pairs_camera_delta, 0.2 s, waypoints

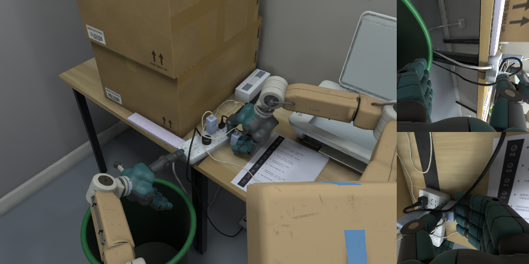R 158 35 1181, -22 56 80, 74 63 -23, 23, tips 0 -55 181, 43 -6 174, 14 -6 174, -14 -6 174, -43 -6 174. L -104 157 1157, 64 -3 77, 37 -86 -35, 156, tips 0 96 180, 43 -93 183, 14 -93 183, -14 -93 183, -43 -93 183. Camera 1632, -1 -72 -69

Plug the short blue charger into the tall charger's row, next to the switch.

R: position x=-4 y=+0 z=+0 rotation rx=-0.4 ry=+0.2 rz=-0.3 grip=-14 thumb thumb_x=+0 thumb_y=+25 thumb_z=-3 index index_x=+0 index_y=-11 index_z=-8 middle middle_x=+0 middle_y=-11 middle_z=-8 ring ring_x=+0 ring_y=-11 ring_z=-8 little little_x=+0 little_y=-11 little_z=-7 | L: position x=+0 y=+0 z=+0 rotation rx=+0.5 ry=+0.8 rz=-0.2 thumb thumb_x=+0 thumb_y=+0 thumb_z=+0
